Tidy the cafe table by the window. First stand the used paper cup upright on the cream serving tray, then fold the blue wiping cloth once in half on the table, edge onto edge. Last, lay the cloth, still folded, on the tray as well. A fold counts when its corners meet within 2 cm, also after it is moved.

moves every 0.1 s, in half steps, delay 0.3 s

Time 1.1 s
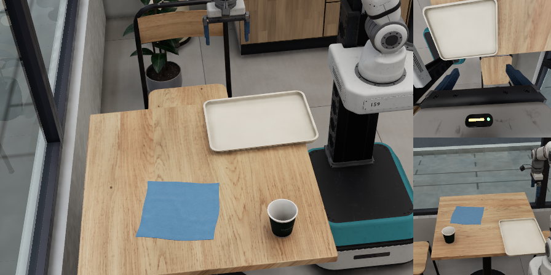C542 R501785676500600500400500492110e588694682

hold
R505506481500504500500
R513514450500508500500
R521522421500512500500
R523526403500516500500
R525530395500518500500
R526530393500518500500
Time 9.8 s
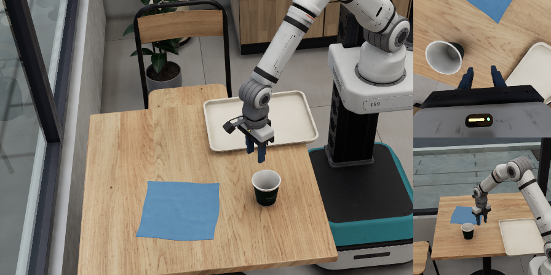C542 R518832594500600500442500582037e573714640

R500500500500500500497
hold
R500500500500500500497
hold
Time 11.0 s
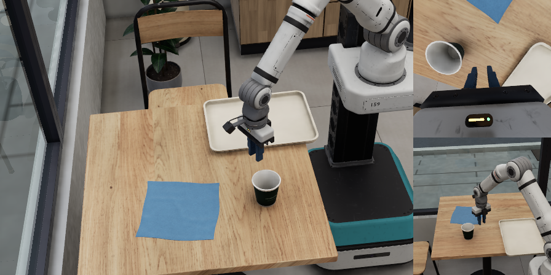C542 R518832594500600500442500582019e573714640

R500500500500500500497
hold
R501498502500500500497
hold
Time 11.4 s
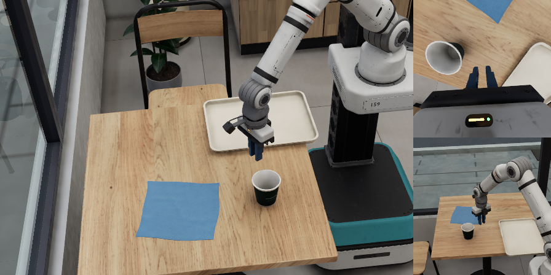C542 R518832594500600500442500582013e573714640

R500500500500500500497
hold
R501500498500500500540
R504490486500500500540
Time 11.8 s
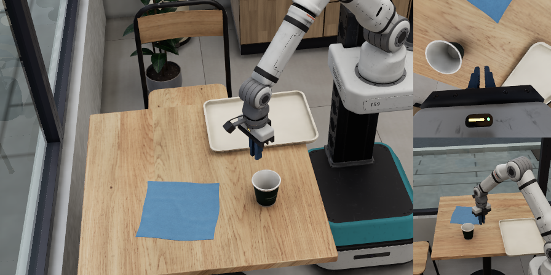C542 R518832595500600500442500582006e573714641

R508478469500500500540
R514482448500500500540
R519494437500500500540
R520504433500500500540
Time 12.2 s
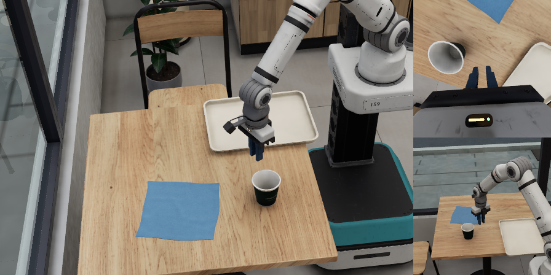C542 R519830593500600500442500582022e574714640

R516506438500500500540
R513504450500500500540
R511504459500500500540
R506502477498500499539
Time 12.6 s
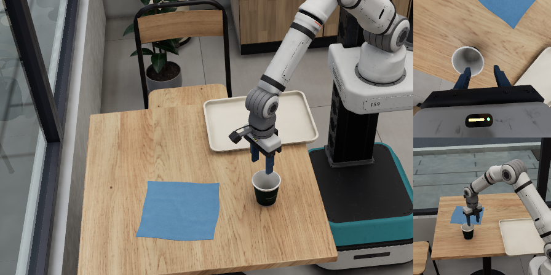C542 R522829580500600500442500582058e576716634

hold
R500500500
hold
hold
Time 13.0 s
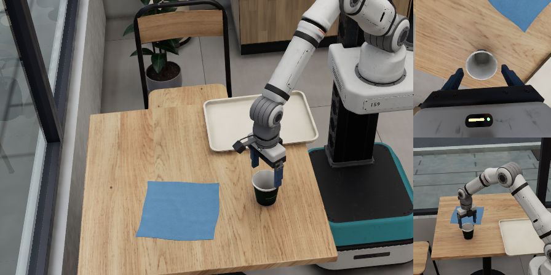C542 R524830573500600500442500582094e576720630

R501516498
R501536496
R502552494
R501554498500500500474
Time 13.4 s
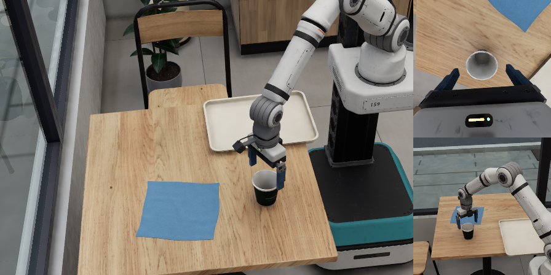C542 R524830573500600500442500582110e576720630

R500548500
R498538499
R500522500
hold
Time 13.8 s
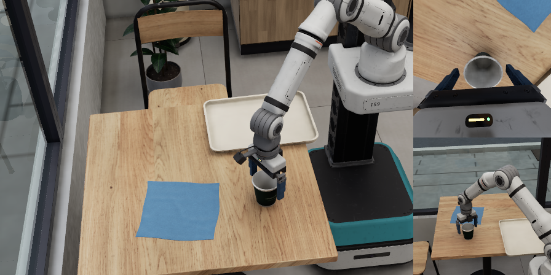C542 R525841572500600500442500582110e574724627

hold
R500500500
hold
hold
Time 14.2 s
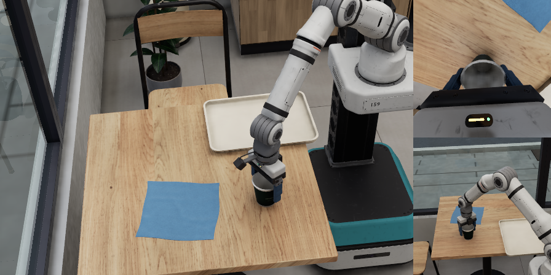C542 R524845572500600500442500582084e572727625

hold
R500500500500500500497
R500500500500500500496
hold
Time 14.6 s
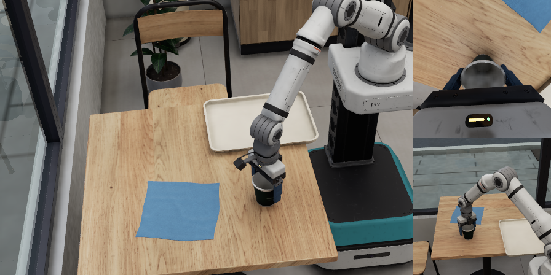C542 R524845572500600500442500582084e572727625

R500498500500500500497
hold
R500500500500500500497
hold
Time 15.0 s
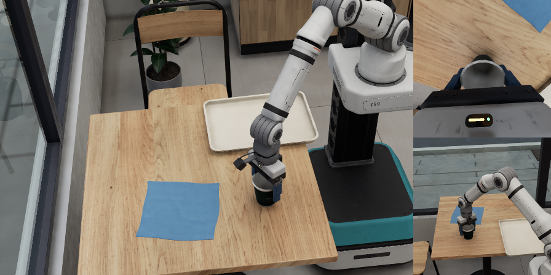C542 R524845572500600500442500582077e572727625

hold
hold
R499500502500500500497
R499500502500500500496
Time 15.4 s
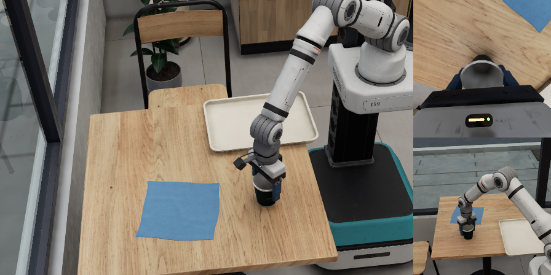C542 R524845572500600500442500582075e572727625

R500500500500500500508
hold
R500500500502500501497
hold
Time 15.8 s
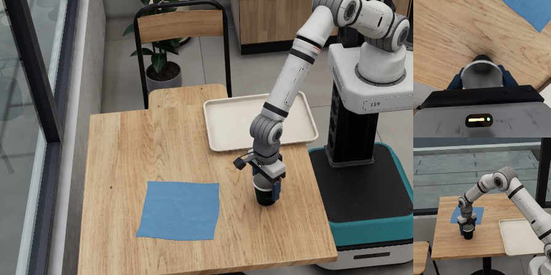C542 R524845572500600500442501582072e572727625

R500500500500500500508
hold
hold
hold
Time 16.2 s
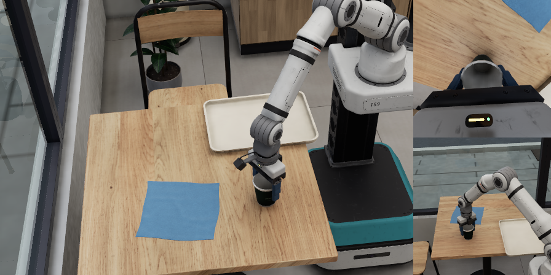C542 R524845572500600500442500582072e572727625

hold
R499474504
R497448512500500500508
R490436539499504502500
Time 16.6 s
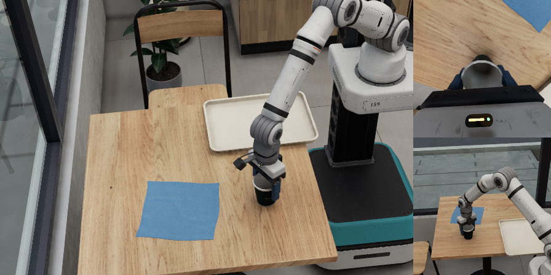C542 R524845572500600500442500582071e572727625

R482446568500508500500
R474466590500512500500
R470488600500514500500
R469500603500514500500
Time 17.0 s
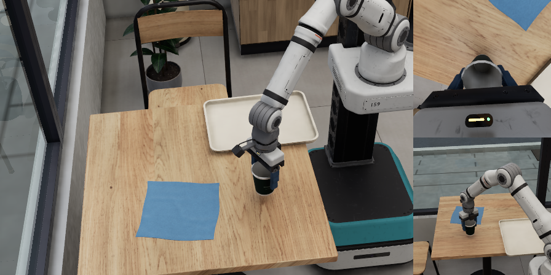C542 R523835577499600500444500583070e574722629

R469500603502514501500
R470498606502514501500
R470500606500514500500
R470500606500514500500
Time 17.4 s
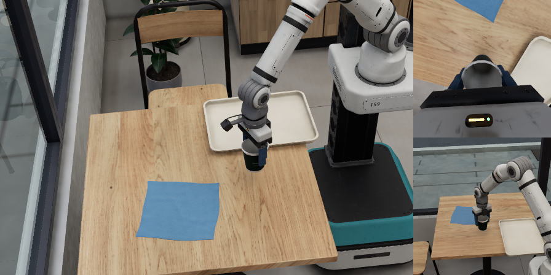C542 R517832598500600499452501588070e573714641

R471500604502514501500
R471498604502514501500
R469500603500514500500
R469500603500514500500
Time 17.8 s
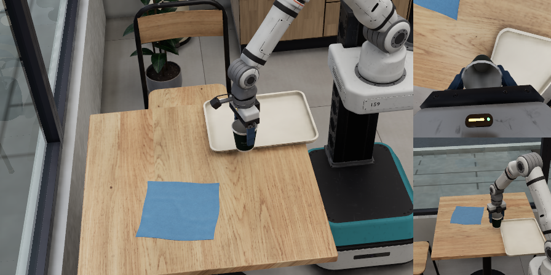C542 R510832620500600499461501592070e570710652

R471500604502514501500
R470498606502514501500
R469500603500514500500
R470508600500514500500
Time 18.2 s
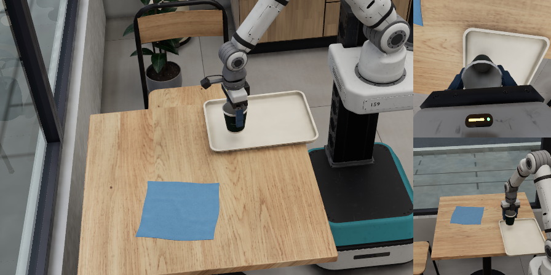C542 R504832642500600499471501596070e567709663

R474518592502512501500
R480536567
R487550540
R496548515
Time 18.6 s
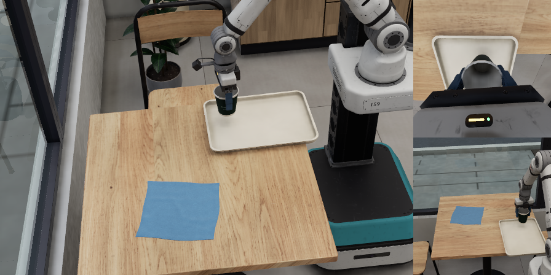C542 R498833663500600499481501598070e564709673

R499536504
R500518500
hold
hold
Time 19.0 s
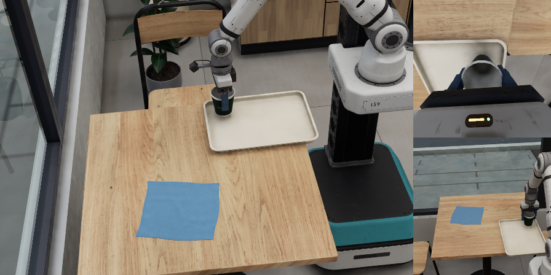C542 R495842671500600500482500598070e558714677

R502500499500502500530
hold
R500500500
hold
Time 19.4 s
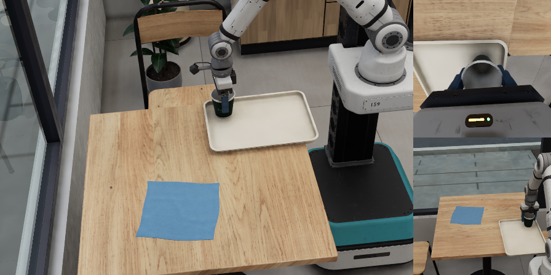C542 R495844671499600500483500598070e556715677

hold
hold
R500494500
R500470500
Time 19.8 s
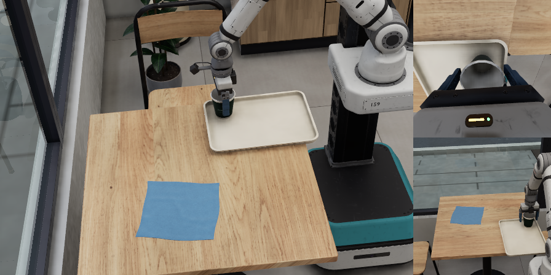C542 R495844671500600500483500599100e556715677

R501440498
R499418487499498502500
R496418474499498504460
R492444444498500508460
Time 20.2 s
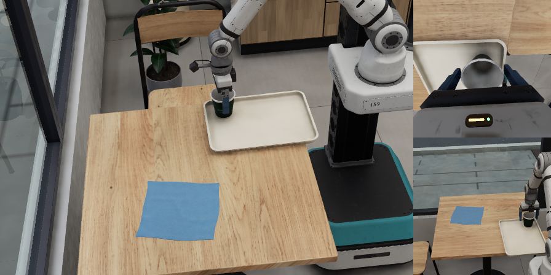C542 R495840671500600500483500599100e558714677

R489476416497502512460
R487498399499500512460
R485504399498500514460
R487510401496500514460
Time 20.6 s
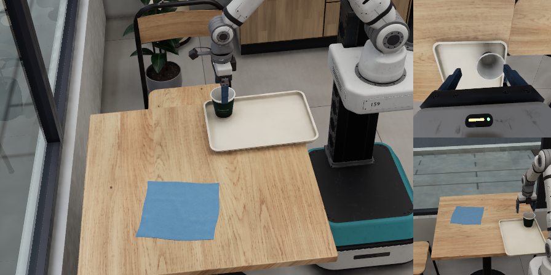C542 R494826663495600499483500599094e566707676

R487514401496500514460
R487518401496500514462
R487522401496500514500
R488524404496500514500
